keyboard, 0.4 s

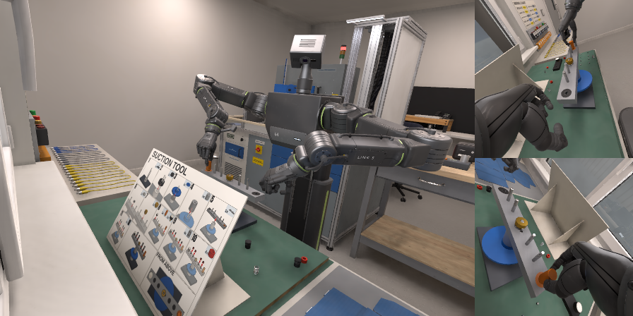R -90 286 928, 1 100 2, -32 2 -95, 6, tips 12 27 104, 13 54 105, 6 37 53, -8 34 48, -18 34 43. L 135 291 677, 6 96 26, 97 0 -23, 17, tips 14 -19 90, 14 -60 92, 5 -37 62, -8 -34 55, -18 -33 50. Base. Camera 1273, 2 27 96, 100 -8 0

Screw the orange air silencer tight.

R> r1 e35 x6 middle 0 1 -1 ring -1 1 -1 little 0 1 -1
